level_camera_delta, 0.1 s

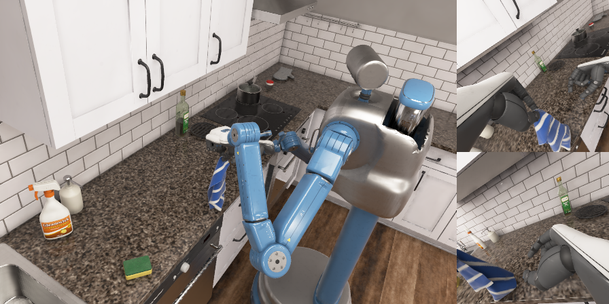R 162 984 1342, -59 50 -64, -73 0 68, 18, tips 21 39 177, 30 95 178, 1 61 105, -16 57 94, -31 56 85. L 68 821 1161, -3 98 20, 53 18 -83, 0, tips 21 -57 175, 23 -76 177, 9 -64 89, -15 -61 80, -31 -59 73. Camera 2037, 6 56 82, 99 -11 0

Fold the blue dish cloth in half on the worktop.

R500501499501499499501t501500501i498500500m500501501r500500500l501500499 L503500500499500499500t504466485i507535482m500500500r501500500l501500501
